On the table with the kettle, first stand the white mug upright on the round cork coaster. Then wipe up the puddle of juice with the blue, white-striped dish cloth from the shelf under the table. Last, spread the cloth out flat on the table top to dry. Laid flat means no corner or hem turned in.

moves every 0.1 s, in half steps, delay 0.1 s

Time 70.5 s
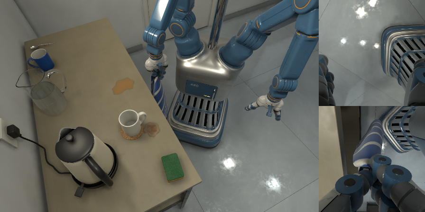C556 R489680422501600501590499544000t500497616i520506619m480506619e522575472 L620714388500600500406500533114t500572616i515429617m485429617e621588418

R461518463498504500500t500507496i496495498m505495498
R459516468498504500500t500508495i496494497m505494497
R457516470498506502500t500509493i496493496m505493496
R453514472498506502500t500507495i496493497m505494497e469518467
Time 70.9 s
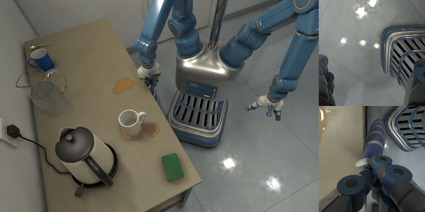C556 R480684414500600500591500541000t500498615i520507619m480507619e516579462 L620714388500600500406500533114t500572616i515429617m485429617e621588418

R452510476500506500500t500504497i496496498m505496498
R448508485500510500500
R447508495498514500500
R447504509498518500500
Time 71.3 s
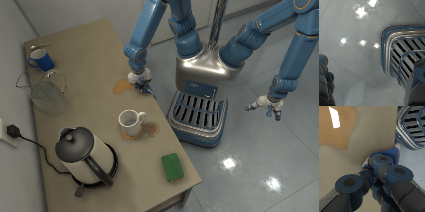C556 R469687410500600500594500534000t500497615i520507619m480507619e510583454 L620714388500600500406500533114t500572616i515429617m485429617e621588418

R448500521500520500500
R450500529500520500500
R455500534500520500500e484502503
R459498538500520502500e487500507
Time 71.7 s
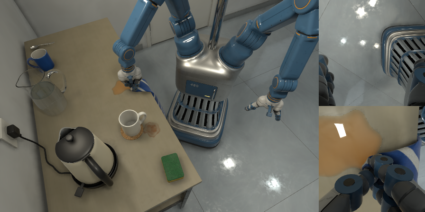C556 R457687414500600500598500520000t500497615i520507619m480507619e504584453 L620714388500600500406500533114t500572616i515429617m485429617e621588418

R462498542500520502500e485498511
R464500545500520500500e483498514
R466500547500518500500e483498514
R466500547500516500500e483498514
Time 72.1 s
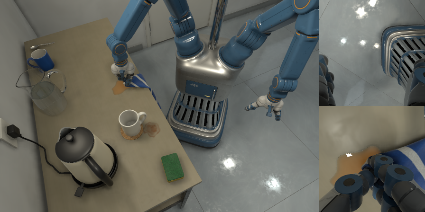C556 R449687424500600500600500504000t500497615i520507619m480507619e500584455 L620714388500600500406500533114t500572616i515429617m485429617e621588418

R466500545500514500500e483500514
R466500545500516500500e483500514
R466498545500516500500e483500514
R466498545500516500500e481500512
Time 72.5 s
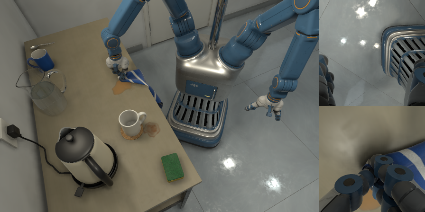C556 R441687434500600500600500492000t500497615i520507619m480507619e496584458 L620714388500600500406500533114t500572616i515429617m485429617e621588418

R466500545500516500500e481502512
R466500545500514502500e481504512
R466500545500514502500e478502520
R466498545500512500500e472502527
